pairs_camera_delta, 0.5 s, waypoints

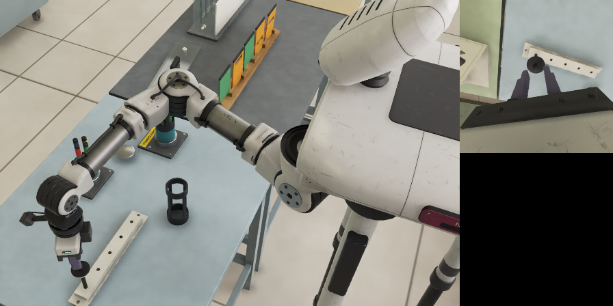R -350 239 1209, -5 69 72, -13 -72 68, 30. Base. Camera 1205, 5 -69 -72

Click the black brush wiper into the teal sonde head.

position x=-1 y=+22 z=+21 rotation rx=-0.1 ry=+0.0 rz=+0.0 | base forward=+0 left=+0 turn_left=+0.0
